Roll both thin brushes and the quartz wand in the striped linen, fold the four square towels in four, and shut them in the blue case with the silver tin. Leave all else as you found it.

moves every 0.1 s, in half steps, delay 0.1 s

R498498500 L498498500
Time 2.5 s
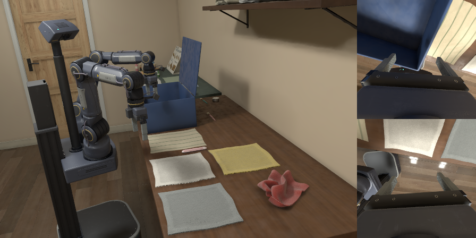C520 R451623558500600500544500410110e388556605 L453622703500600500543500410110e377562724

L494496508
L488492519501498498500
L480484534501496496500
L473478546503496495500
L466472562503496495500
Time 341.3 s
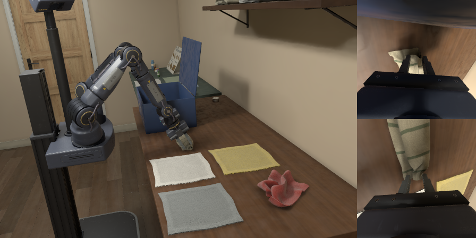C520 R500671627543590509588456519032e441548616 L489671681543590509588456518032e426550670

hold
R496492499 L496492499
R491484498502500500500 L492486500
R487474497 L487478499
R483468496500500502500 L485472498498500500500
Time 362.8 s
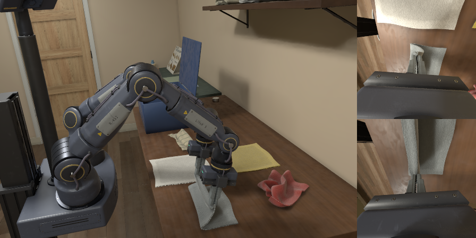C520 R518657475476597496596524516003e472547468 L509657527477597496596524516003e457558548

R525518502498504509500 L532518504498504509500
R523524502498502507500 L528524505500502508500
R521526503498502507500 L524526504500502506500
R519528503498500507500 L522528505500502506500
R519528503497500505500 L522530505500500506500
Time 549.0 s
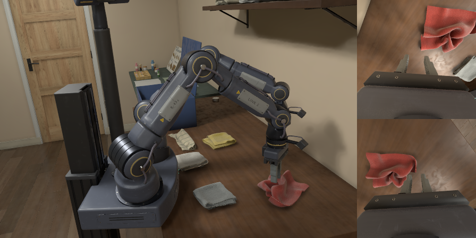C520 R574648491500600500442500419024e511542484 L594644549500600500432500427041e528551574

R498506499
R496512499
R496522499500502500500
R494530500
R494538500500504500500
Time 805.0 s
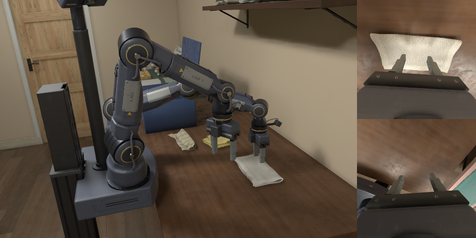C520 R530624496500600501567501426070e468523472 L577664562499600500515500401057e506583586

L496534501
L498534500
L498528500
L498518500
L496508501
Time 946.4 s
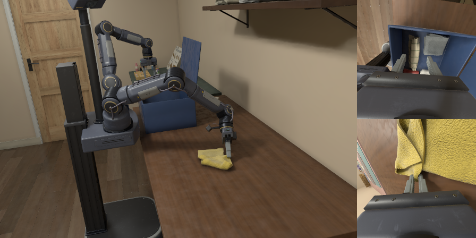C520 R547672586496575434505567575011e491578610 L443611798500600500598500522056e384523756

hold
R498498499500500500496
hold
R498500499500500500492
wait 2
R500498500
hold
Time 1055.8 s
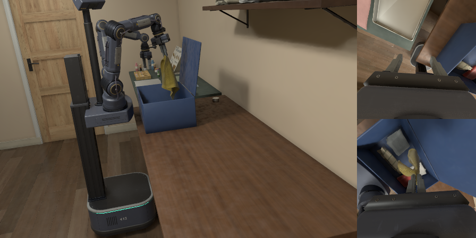C520 R476571762523597503594478473004e411523701 L433608866500600500554500416075e362523847

R488450493495482489500
R488448493495480489500
R488450493495480489500
R488450493497482488500
R488450493497482488500
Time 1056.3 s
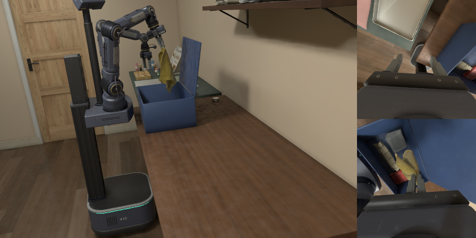C520 R473557761532595504594468491004e407522699 L433608866500600500554500416075e362523847

R488448493495482489500
R486450495495480489500
R486452495495480489500
R488450493497482488500
R488456495497484488500
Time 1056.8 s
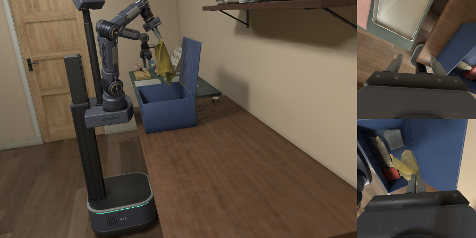C520 R470545759540591507591459508004e404522697 L433608866500600500554500416075e362523847

R491464496498486490500
R493472496497490495500
R495480495499492496500
R496490499
R496496499500498498500
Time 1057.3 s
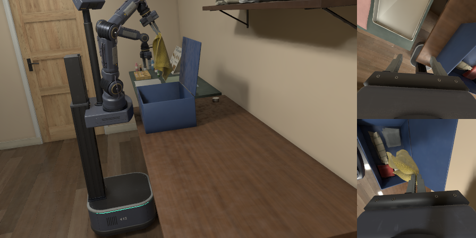C520 R468536758545589510587453519004e403522696 L433608866500600500554500416075e362523847

hold
hold
hold
hold
hold
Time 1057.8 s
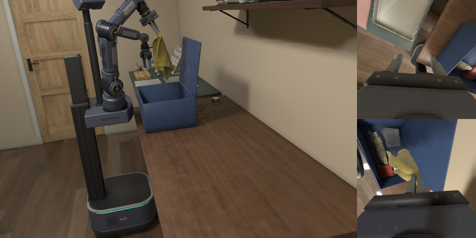C520 R468536758546588510586453519004e403522696 L433608866500600500554500416075e362523847

hold
hold
hold
hold
hold
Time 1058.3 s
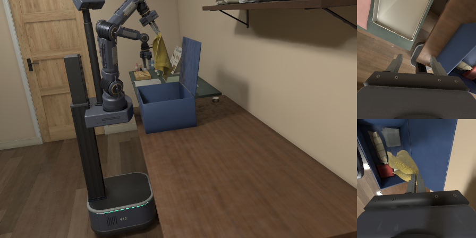C520 R468536758546588510586453519004e403522696 L433608866500600500554500416075e362523847

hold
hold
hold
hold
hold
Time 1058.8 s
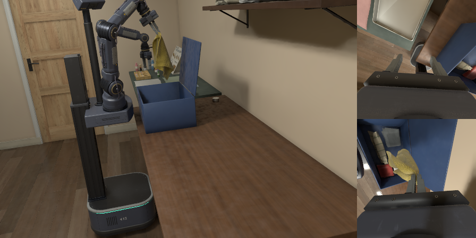C520 R468536758546588510586453519004e403522696 L433608866500600500554500416075e362523847

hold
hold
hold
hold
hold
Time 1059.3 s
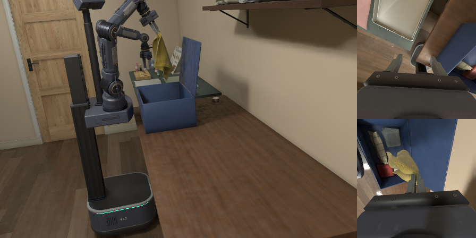C520 R468536758546588510586453519004e403522696 L433608866500600500554500416075e362523847

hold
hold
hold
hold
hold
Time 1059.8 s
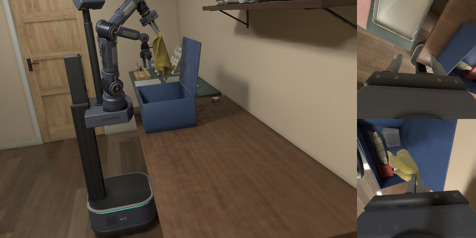C520 R468536758546588510586453519004e403522696 L433608866500600500554500416075e362523847

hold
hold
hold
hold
B500497500
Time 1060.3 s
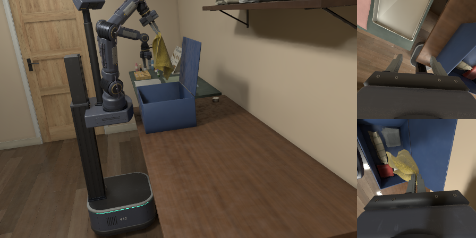C520 R468536758546588510586453519004e403522696 L433608866500600500554500416075e362523847

B500490500
R499498496 B500482500
B500474500
B500468500
B501461500
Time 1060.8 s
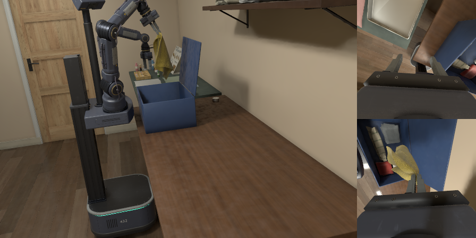C520 R470536750546588510586453519004e404522689 L435608858500600500554500416075e363523841

B501455500
B500448500
B500442500
B501438500
B501434500
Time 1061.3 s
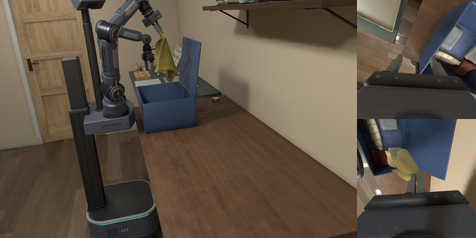C520 R476535725546588510586453519004e410522665 L441608832500600500554500416075e369523816

B500431500
B500427500
B501426500
B501426500
B501425500
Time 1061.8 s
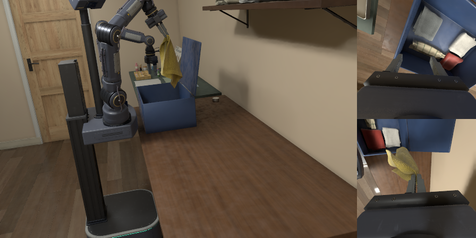C520 R484535688546588510586453519004e418522630 L449608796500600500554500416075e377523781

B500426500
B500427500
B500430500
B501435500
B501438500
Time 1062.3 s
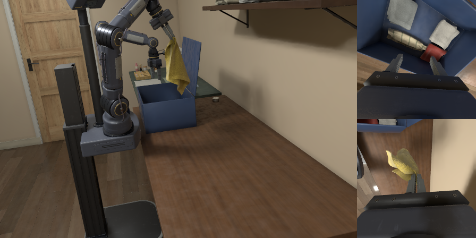C520 R493536651546588510586453519004e426522593 L458608758500600500554500416075e385523744

B501443500
B500448500
B500454500
B500462500
B501468500
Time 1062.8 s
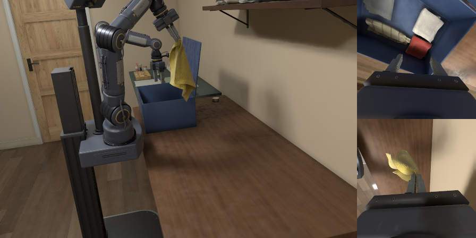C520 R499536624546588510586453519004e433522564 L464608731500600500554500416075e392523715

B500475500
B500483500
B500491500
hold
hold
